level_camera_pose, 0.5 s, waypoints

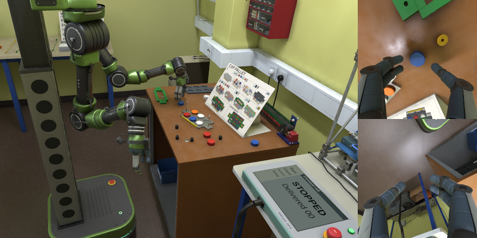R -113 710 850, 14 99 6, 20 -9 98, 50, tips 0 -34 146, 12 33 146, -12 33 146. L 42 771 1605, -1 100 -3, 38 3 92, 57, tips 0 37 145, 12 -37 146, -12 -36 146. Base. Camera 826, 2 50 86, 100 -4 0
R472677463514599506520491598050t500500500i500500500m500500500 L511693651499600497538503592057t500500500i500500500m500500500 B500500500

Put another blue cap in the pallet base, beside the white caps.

R472677462 L511701651498600497539503592057
